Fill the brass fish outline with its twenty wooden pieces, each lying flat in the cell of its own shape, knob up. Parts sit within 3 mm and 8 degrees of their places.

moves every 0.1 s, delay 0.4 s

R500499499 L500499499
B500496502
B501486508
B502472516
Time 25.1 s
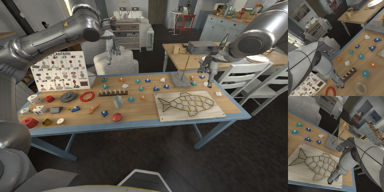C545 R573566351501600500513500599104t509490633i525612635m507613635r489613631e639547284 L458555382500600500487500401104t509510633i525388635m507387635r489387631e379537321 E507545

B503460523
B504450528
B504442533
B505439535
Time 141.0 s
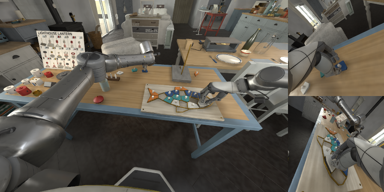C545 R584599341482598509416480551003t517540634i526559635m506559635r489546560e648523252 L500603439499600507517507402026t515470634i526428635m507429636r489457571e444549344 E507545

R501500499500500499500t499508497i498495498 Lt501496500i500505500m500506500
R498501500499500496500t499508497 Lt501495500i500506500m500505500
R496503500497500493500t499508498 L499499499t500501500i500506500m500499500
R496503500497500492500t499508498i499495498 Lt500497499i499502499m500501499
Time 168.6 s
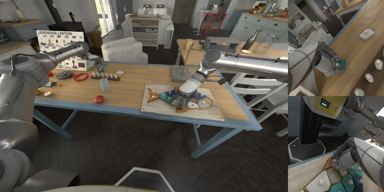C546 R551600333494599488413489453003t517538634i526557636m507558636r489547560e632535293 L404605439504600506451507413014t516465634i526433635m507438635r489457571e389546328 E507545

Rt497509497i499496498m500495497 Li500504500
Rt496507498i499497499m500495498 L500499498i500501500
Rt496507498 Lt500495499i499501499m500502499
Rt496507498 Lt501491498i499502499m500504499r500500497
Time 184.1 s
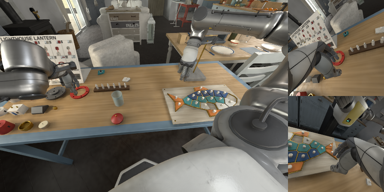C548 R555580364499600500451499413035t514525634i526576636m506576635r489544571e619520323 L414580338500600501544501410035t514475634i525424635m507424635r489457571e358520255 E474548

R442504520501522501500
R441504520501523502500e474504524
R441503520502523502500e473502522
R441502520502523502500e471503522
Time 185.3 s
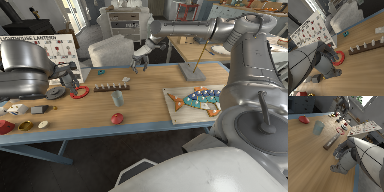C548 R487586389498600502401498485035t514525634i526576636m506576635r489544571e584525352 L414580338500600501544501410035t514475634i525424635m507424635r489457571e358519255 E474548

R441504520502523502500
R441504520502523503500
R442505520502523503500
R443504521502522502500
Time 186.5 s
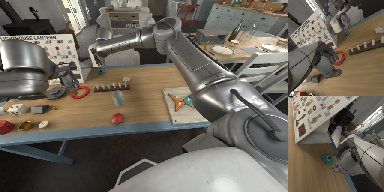C548 R418594414496600505428494569035t514525634i526576636m506576635r489544571e517531356 L414580338500600501544501410035t514475634i525424635m507424635r489457571e359519255 E474548

hold
R502500499
hold
hold
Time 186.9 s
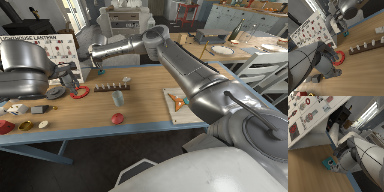C548 R414599415496600505432493573035t514525634i526576636m506576635r489544571e513535355 L414580338500600501544501410035t514475634i525424635m507424635r489457571e359519255 E474548

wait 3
R502499499
hold
R502499499
hold
hold
R501505499t500502500i500496500m501498500
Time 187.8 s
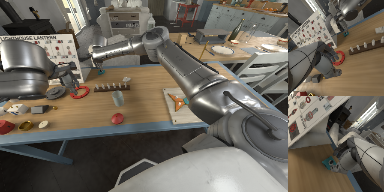C548 R414599416496600506432493573035t514525634i526576636m506576635r489544571e513536355 L414580338500600501544501410035t514475634i525424635m507424635r489457571e359519255 E474548

R500510499t501505500i500493500m501495500
R501511499t501505500m500495500
R501507499t501505500i500493499m500495500
R501504499t501504500i500493499m500495500
Rt501504500i500494500m500495500
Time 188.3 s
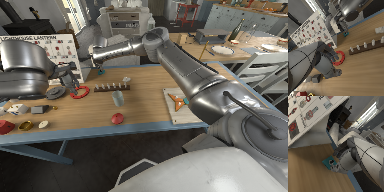C548 R414601416496600506432493573033t515526634i526574636m507575635r489544571e513536355 L414580338500600501544501410035t514475634i525424635m507424635r489457571e359519255 E474548

R502500498t501504500i500495500m500495500
Rt501504500i500495500m500494500
R501500499t501504500i500494500m500494500
Rt501505500i500498500m500494500
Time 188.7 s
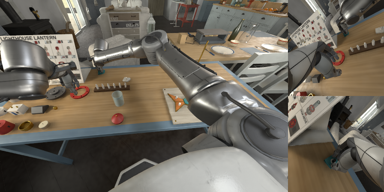C548 R414604416496600506432493573018t516532634i526565635m507568636r489544571e512539355 L414580338500600501544501410035t514475634i525424635m507424635r489457571e359519255 E474548

Rt501505500i500501500m500494500
Rt501505500m500499499
Rt500501500i500499500m500498499
Rt500505498i499495499m499495498r500500499
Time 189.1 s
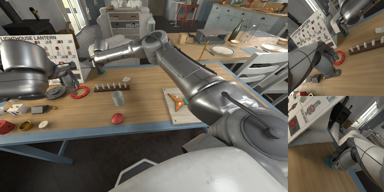C548 R414604416496600506432493573009t516536634i526560636m507562636r489544571e512539355 L414580338500600501544501410035t514475634i525424635m507424635r489457571e359519255 E474548

Rt501510497i498492498m499492497r500500497
Rt501514495i498492497m499491496
R502499499t501510497i499495498m500494497r500500497
R502496499t501511496i499494498r500500497
R503491499t500509497i499495498m500496498r500500497
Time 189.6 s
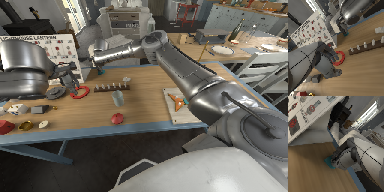C548 R414604416496600506432493573005t517539634i526560636m507560636r489544571e512539355 L414580338500600501544501410035t514475634i525424635m507424635r489457571e359520255 E474548

R509484497t500509497r500500497e506489502
R518479494501499500500t500509497r500501497e519482505
R529478490501498500500t500510497m500495497r500501497e533481508
R540480486500497500500t500510497r500501497e546479508
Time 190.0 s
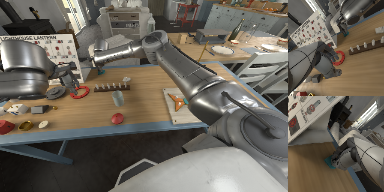C548 R414604416496600506432493573003t517540634i526559636m507558635r489544567e513539355 L414580338500600501544501410035t514475634i525424635m507424635r489457571e359519255 E474548

R551482483500496500500t500511496i499494498r500501497
R560484480500495500500t500513496m499494498
R563488479499495500500t500513495m499494497r500501499
R563492478499495500500t500513496i498493498
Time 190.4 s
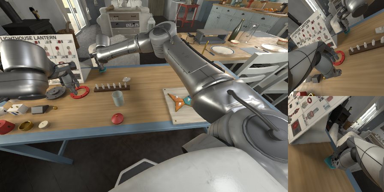C548 R421597414496600507431492572003t517540634i526559635m507559635r489545564e522531358 L414580338500600501544501410035t514475634i525424635m507424635r489457571e359519255 E474548

R562497478500494499500t500512496m500493497e561491491
R562500479500494499500t500512496i498493497m500494497e559490486
R562500480499495499500t500512496e559493482
R563500480499495499500t500512496e558495478
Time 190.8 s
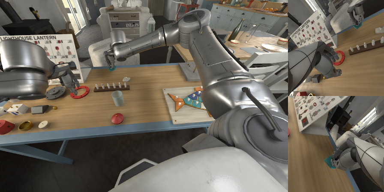C548 R447589405494599509426490567002t517541634i526559635m506558635r489546561e557523359 L414580338500600501544501410035t514475634i525424635m507424635r489457571e358519255 E474548

R562500479499495499500t500512496e556495474
R562501478500495499500t499512496e553495470
R561501478500495499500t499512496
R562501479500495499500t499512496
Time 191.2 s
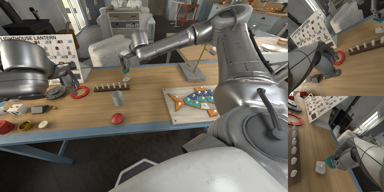C548 R470589397494599510422489561002t517540634i526559635m506558635r489546561e577520354 L414580338500600501544501410035t514475634i525424635m507424635r489457571e358519255 E474548

R562500479500495499500t499512496
R562499478500495499500t499512496
R561499479500495499500t499512496
R561500480500495499500t499512496
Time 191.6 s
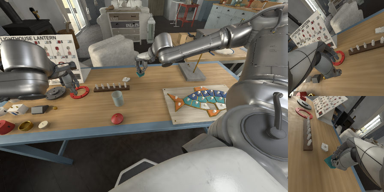C548 R500590387494599511417489555002t517540634i526559635m506558635r489546561e607518335 L414580338500600501544501410035t514475634i525424635m507424635r489457571e358520255 E474548

R561500479500495499500t499512496
R562499478500495499500t499512496
R562498478500495499500t499512496e524509446
R562498478500495499500t499512496e520513447
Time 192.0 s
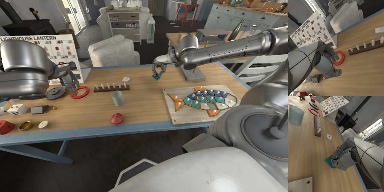C548 R526590379493599512413488548002t517540634i526559635m506558635r489546561e626518313 L414580338500600501544501410035t514475634i525424635m507424635r489457571e358520255 E474548

R561498479500494499500t499512496e516515450
R561498480500494499500t498512496e512517454
R561498480500495499500t498512496e509519457
R562499479499495499500t498512496e506519461
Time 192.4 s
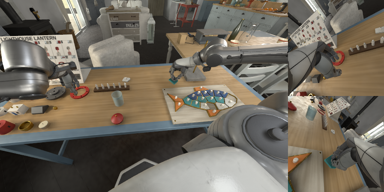C548 R550590371493599513410488543002t517541634i526558635m506558635r489546561e635520294 L414580338500600501544501410035t514475634i525424635m507424635r489457571e358520255 E474548

R563499479499495499500t498512496
R562499480500495499500t498512496
R562499479500495498500t498512496
R561499479500495498500t498512496e499500483
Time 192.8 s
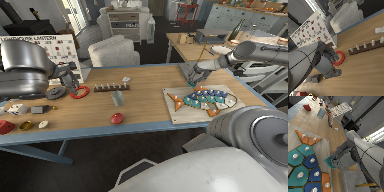C548 R576589363492599514407488535002t517541634i526558635m506559635r489546561e641528272 L414580338500600501544501410035t514475634i525424635m507424635r489457571e358520255 E474548

R556499481500495499500t498512496e498496487
R550499483500496499500t498512496
R539501487500497499500t498512496
R530503490500498499500t498512496i498494498
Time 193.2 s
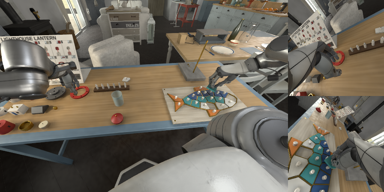C548 R606590353492599515405488527002t517541634i526558635m506559635r489546561e641535256 L414580338500600501544501410035t514475634i525424635m507424635r489457571e358520255 E474548

R520507493500498499500t497512496e500495503
R512509495t497512496e500490505
R505510497t497510496i499495498m500495498r499501499e500491505
R501509499t497508497i499496498m500496498
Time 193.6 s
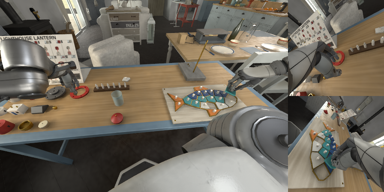C548 R625590347491598515403488522002t517541634i526558635m506559635r489546561e641535253 L414580339500600501544501410035t514475634i525424635m507424635r489457571e358520255 E474548

R500507499t496508497
R500503499t496508497i499496499
R500500499t496508497
Rt496508498
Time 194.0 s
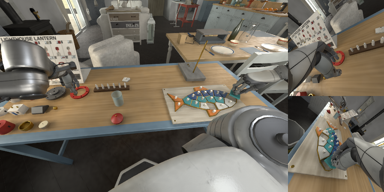C548 R630595345492599515403489521002t517540634i526558635m506559635r489547560e641533254 L414580339500600501544501410035t514475634i525424635m507424635r489457571e358520255 E474548

Rt496508498
Rt496509497
Rt496509497m500496499
Rt496509497
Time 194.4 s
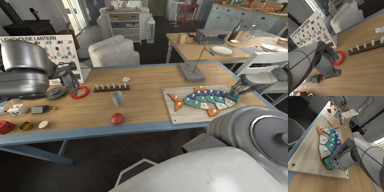C548 R630597345492599515403489521002t517540634i526558635m506559635r488547560e641533254 L414580338500600501544501410035t514475634i525424635m507424635r489457571e358520255 E474548

R498499499t496508497
Rt496508497
Rt496508497
Rt496508497
